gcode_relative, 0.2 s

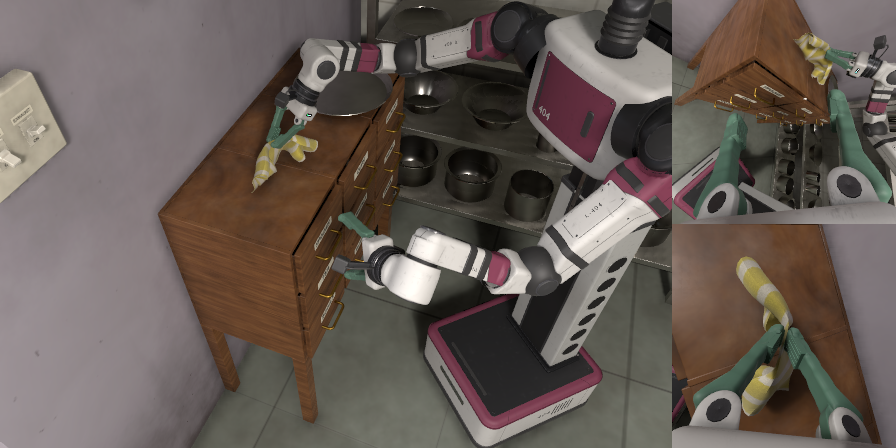R 575 -388 987, 62 5 -78, 26 -96 15, 2. L 549 -5 1007, 15 -87 -47, -12 -49 87, 100. Camera 813 621 1818, -24 -63 -74, -92 38 -3

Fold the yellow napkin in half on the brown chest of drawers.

T1 G91 G1 X-5.3 Y10.2 Z-5.8 A-1.2 B0.0 C0.4 S0.3
